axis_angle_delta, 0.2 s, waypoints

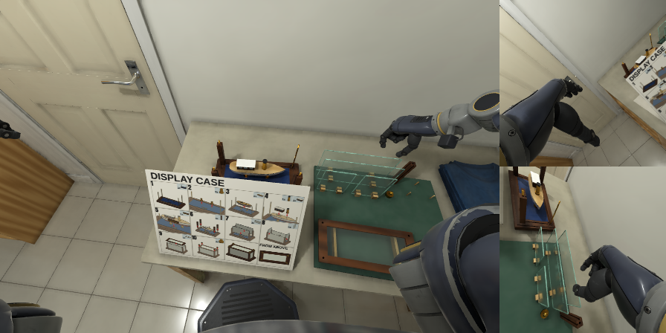R 447 -500 1012, -4 -5 -100, 83 55 -6, 20, tips 15 22 124, 15 71 126, 7 44 74, -10 41 66, -21 39 59. L 382 406 1232, 18 -11 -98, -85 49 -21, 96, tips 15 12 123, 21 -106 124, 4 -106 125, -13 -107 122, -28 -104 102. Base. Head -9 56. Camera 102 -11 1540, 54 -8 -83, -15 -99 0

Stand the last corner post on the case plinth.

right position: -0.1 -3.1 -1.1; rotation: 0.06 -0.07 -1.00 14.6; gripper: 2.0; thumb: 0.0 0.0 0.0; index: 0.0 0.0 0.0; middle: 0.0 -0.1 -0.1; ring: 0.0 0.0 0.0; little: 0.0 0.0 0.0
left position: 0.0 0.0 0.0
base: 0.0 0.0 0.0
